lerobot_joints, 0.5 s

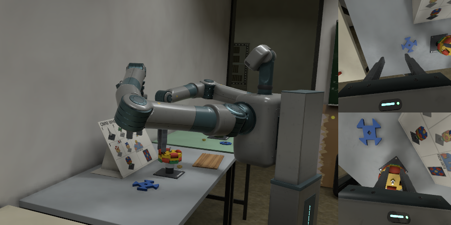R joints 102 -4 -97 90 -78 82 -154, 510 161 137, 0 0 -100, 91 -41 0, 39. L joints 116 80 -87 125 -70 110 -111, 400 444 263, 0 0 -100, 34 -94 0, 75. Torso joints 655. Base. Camera -627 1360 540, 67 -73 -13, -73 -68 4
{"right_j1.pos": 101.9, "right_j2.pos": -3.8, "right_j3.pos": -96.7, "right_j4.pos": 89.8, "right_j5.pos": -78.1, "right_j6.pos": 82.4, "right_j7.pos": -153.5, "right_grip.pos": 30, "left_j1.pos": 115.6, "left_j2.pos": 79.9, "left_j3.pos": -87.2, "left_j4.pos": 124.7, "left_j5.pos": -69.6, "left_j6.pos": 109.9, "left_j7.pos": -111.3, "left_grip.pos": 58, "t1.pos": 654.7, "forward.pos": 0.0, "left.pos": 0.0, "turn_left.pos": 0.0}

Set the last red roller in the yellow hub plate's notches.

{"right_j1.pos": 101.3, "right_j2.pos": -3.8, "right_j3.pos": -97.2, "right_j4.pos": 90.0, "right_j5.pos": -78.9, "right_j6.pos": 81.9, "right_j7.pos": -153.3, "right_grip.pos": 23, "left_j1.pos": 115.6, "left_j2.pos": 79.9, "left_j3.pos": -87.2, "left_j4.pos": 124.7, "left_j5.pos": -69.6, "left_j6.pos": 109.9, "left_j7.pos": -111.3, "left_grip.pos": 58, "t1.pos": 654.7, "forward.pos": -0.2, "left.pos": 0.1, "turn_left.pos": 0.0}
